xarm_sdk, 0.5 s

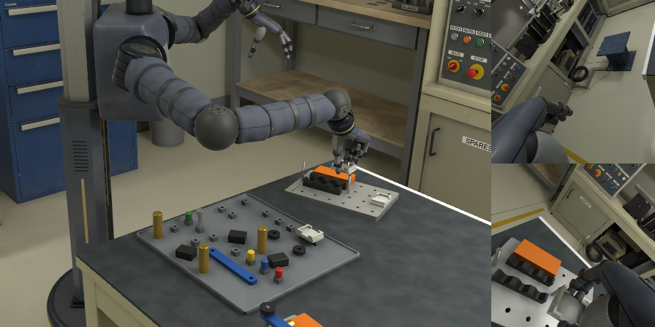R 588 -246 114, 0 0 -100, 63 78 0, 32, tips 15 23 124, 23 70 125, 6 70 125, -10 42 56, -22 42 51. L 423 293 256, 0 0 -100, -100 0 0, 96, tips 15 12 123, 21 -106 124, 4 -106 125, -12 -107 122, -28 -104 102. Base. Camera 275 -1794 802, 4 91 -41, 100 -3 3
right.set_servo_cartesian([587.8, -245.8, 113.7, -179.9, -0.2, 140.9])
right.set_gripper_position(279)
right.move_thumb(15.2, 23.2, 124.1)
right.move_index(23.2, 69.6, 125.5)
right.move_middle(5.8, 69.8, 124.8)
right.move_ring(-10.4, 41.8, 56.4)
right.move_little(-21.9, 41.8, 51.5)
left.set_servo_cartesian([422.6, 293.0, 256.2, -180.0, 0.0, -90.0])
left.set_gripper_position(850)
left.move_thumb(15.1, 12.0, 123.1)
left.move_index(21.1, -105.7, 124.2)
left.move_middle(4.0, -106.2, 125.3)
left.move_ring(-12.5, -106.9, 121.5)
left.move_little(-28.1, -104.4, 102.2)
base.move(0.0, 0.0, 0.0)

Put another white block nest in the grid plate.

right.set_servo_cartesian([670.3, -176.2, 79.4, -180.1, 0.1, 146.4])
right.set_gripper_position(147)
right.move_thumb(17.2, 45.3, 118.0)
right.move_index(21.9, 57.0, 122.4)
right.move_middle(5.3, 59.4, 121.0)
right.move_ring(-10.3, 43.6, 55.6)
right.move_little(-21.8, 41.6, 50.6)
left.set_servo_cartesian([422.7, 293.3, 256.0, -180.0, 0.0, -90.0])
base.move(0.1, 0.0, 0.0)
